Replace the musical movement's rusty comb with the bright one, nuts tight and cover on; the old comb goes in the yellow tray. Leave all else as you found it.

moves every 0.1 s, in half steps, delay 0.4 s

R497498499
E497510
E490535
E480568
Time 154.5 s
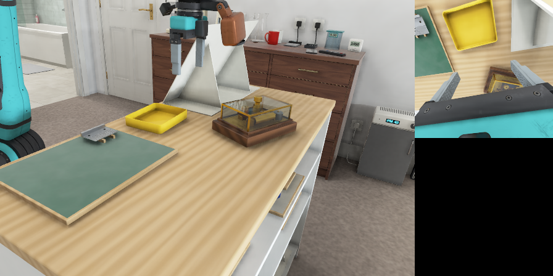C526 R491546443500600500543500590110

E471599
E466616
E467613
E473592
E483557
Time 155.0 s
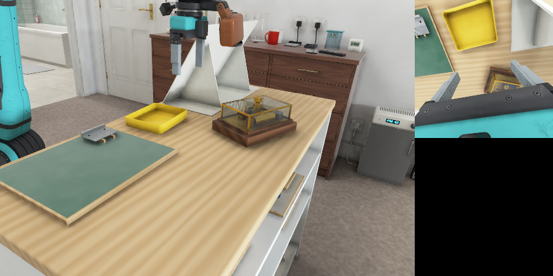C526 R491546443500600500543500590110

hold
hold
hold
hold
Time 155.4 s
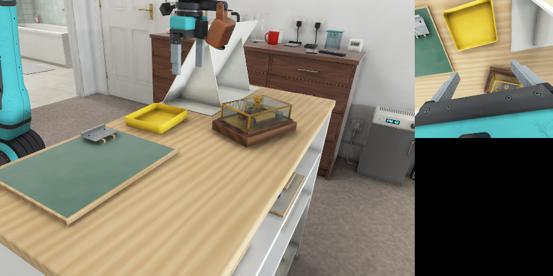C526 R491546443500600500543500590110

hold
hold
R507498497500502500460
R522498490500508500460
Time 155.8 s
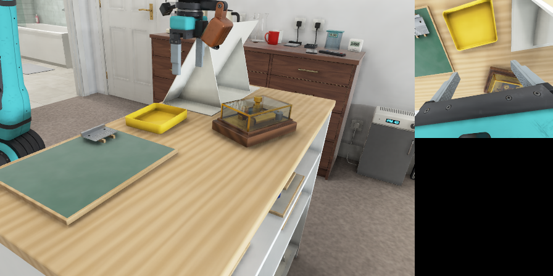C526 R491546443500600500543500590110

R558498477500516500460
R592498466500526500460
R627496466500534500474
R645494475500540500500
R653500490500542500500
R651510504499540498500
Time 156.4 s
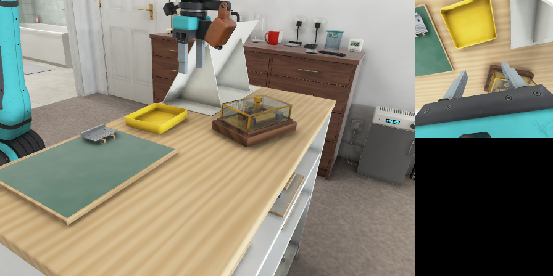C526 R494546442500600500546500589066

R635532516499536498500
R611548520499530499500
R574550519501522499500
R542538511
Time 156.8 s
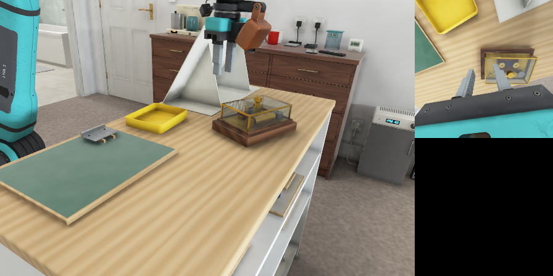C526 R517546437500600500563500577040

R516522503
R506508499
R501504498498500499500
R500500500
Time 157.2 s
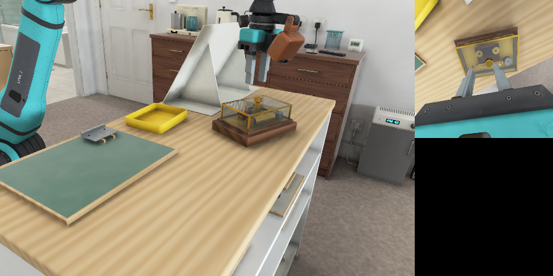C526 R537552440499600500576501565040

hold
hold
hold
hold
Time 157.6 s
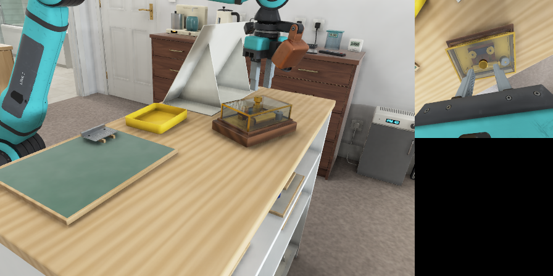C526 R539555440500600500578500563040

hold
R497496497
R494494498
hold
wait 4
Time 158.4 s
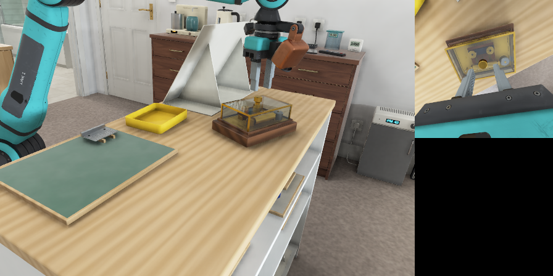C526 R539555440500600500578500563040

R497498500
R494504501
R494512501
R496524502
R500534500
R500538500
R501538498
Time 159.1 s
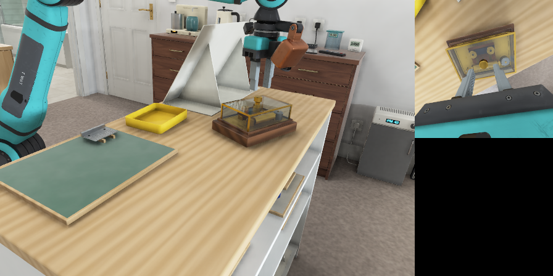C526 R539555440500600500578500563040

R498528499
R497518497
hold
hold
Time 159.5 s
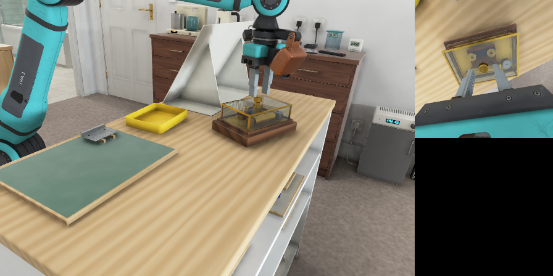C526 R539561441500600500578500563040

R498498499
R498498499500502500472
hold
hold
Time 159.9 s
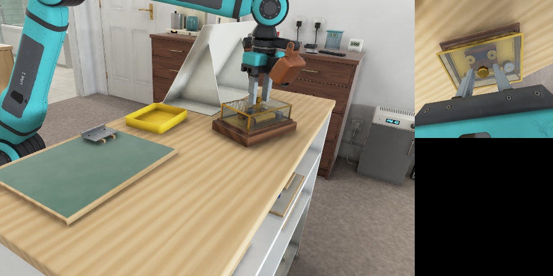C526 R539565440500600500578500563040

hold
R497496500
R497494500
R496488499
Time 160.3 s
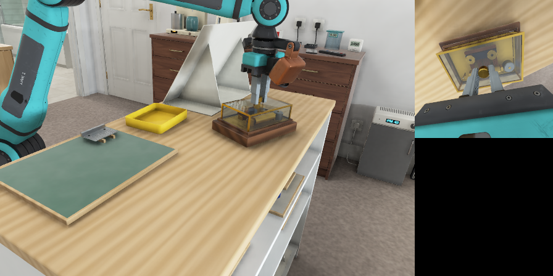C526 R539565440500600499578500562021

R496476499
R496464499
R497454498
R497446498
R497446498
R498450499
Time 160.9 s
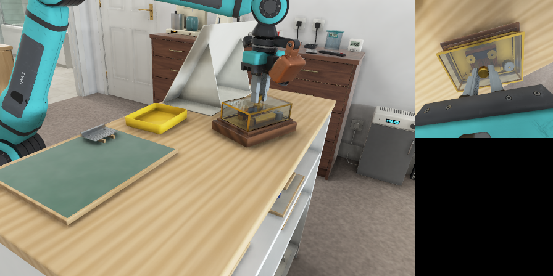C526 R539563440500600500578500562021

R497462500
R498474499
hold
hold
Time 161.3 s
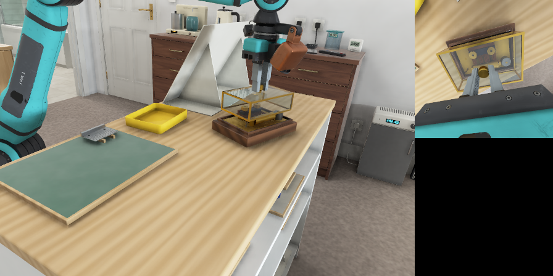C526 R539556440500600499578500562021

hold
R497496500
hold
hold
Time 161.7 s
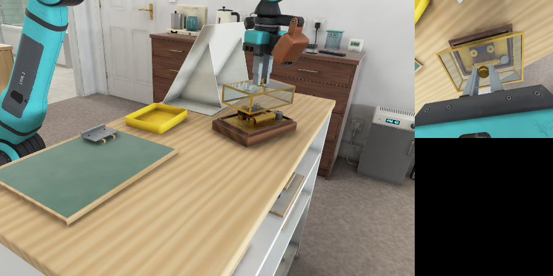C526 R539552440500600499578500562021

R489496491500498500500
R475494480500496500500
R444492455500492500500
R412486431501490498500
R387486407501488498500
R375488393500486500500
R373492387500484500500
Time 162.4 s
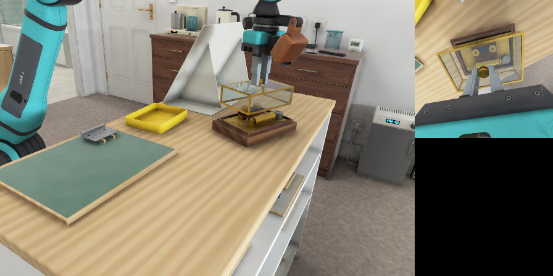C526 R537552439500600499577500563021

R372496385499484501500
R372498385499484501500
R375500385499484501500
R373500389499484501500
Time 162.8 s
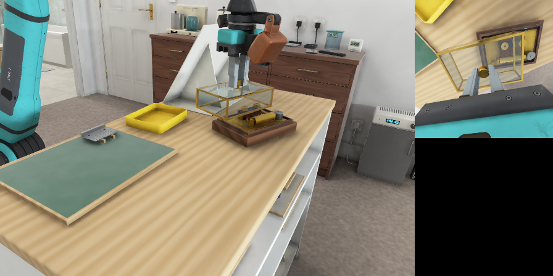C526 R519551424501600500573499569021

R368498393500484500500
R365498395500484500500
R364500391498484501500
R365500393498484501500
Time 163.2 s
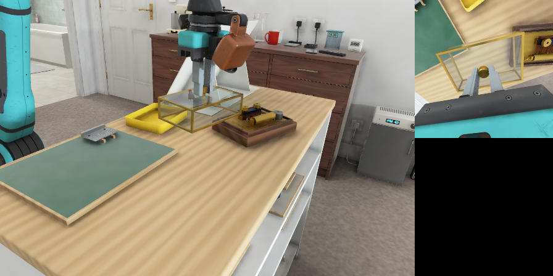C526 R499551405500600500566500575021

R367504395498484501500
R368520398498484501500
R373544402498486501500
R397568419498488501500
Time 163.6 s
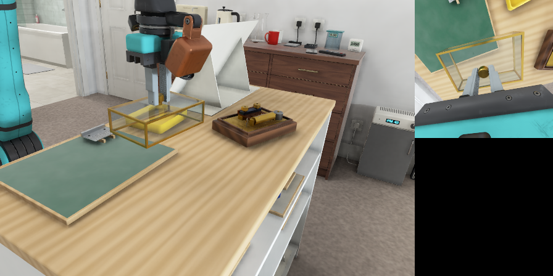C526 R477551387501600501559499581021

R428580441498492501500
R461574465
R483558482
R495536491
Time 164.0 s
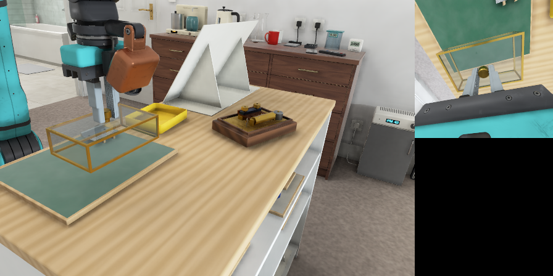C526 R456556371501600500552499586021

R499522498
hold
hold
hold
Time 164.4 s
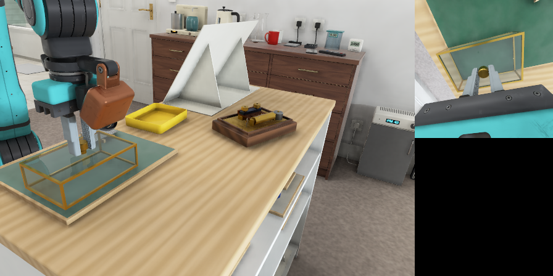C526 R449568364500600500549500587021

R498500501500500500519
hold
hold
hold
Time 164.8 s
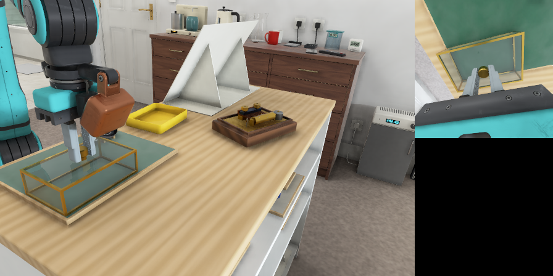C526 R450570364500600500549500587021

R499496503
R499486503
R499476503
R502462503500502500500
R508456509500508500500
R532464532500526500500
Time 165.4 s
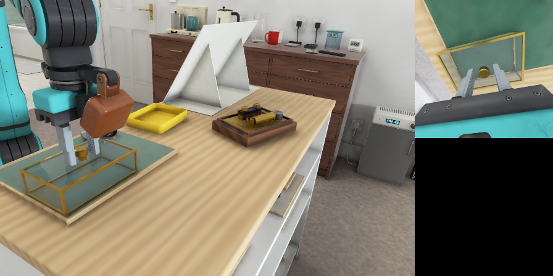C526 R449570364500600500549500587040

R558478559500548500492
R587490585500572500500
R604496600500586500500
R613496611500596500500
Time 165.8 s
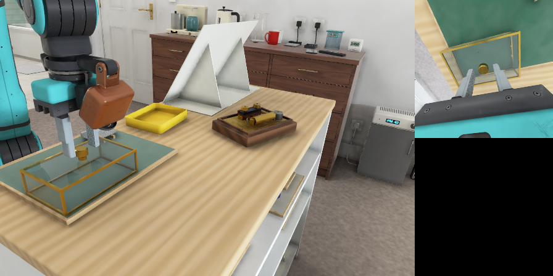C526 R450566364500600500550500586040

R615496615500598500500
R614496615501600498500
R614496613501600498500
R617498613501600498500
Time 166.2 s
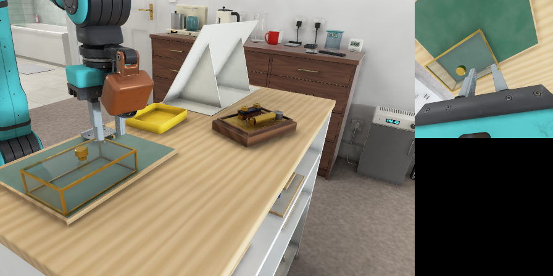C526 R462563375500600500576500565032

R621498616500600498500
R623500617500600498500
R622502615502600500500
R622498614502600499500
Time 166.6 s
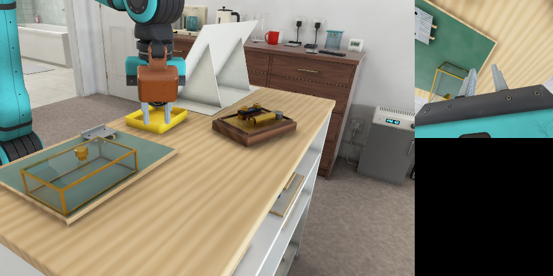C526 R481563393500600500599500514032

R623494613502598499500
R621494613502598499500
R615498612502596499500
R597502595501582498500
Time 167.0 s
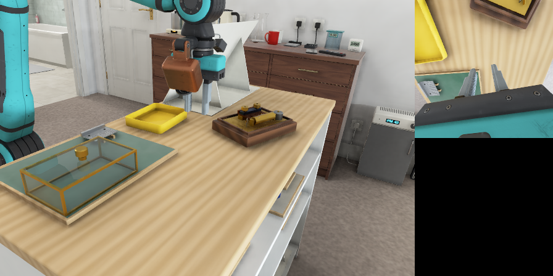C526 R501563412500600499591500458032

R576504574501564498500
R545504544501540498500
R520504521
R504504508
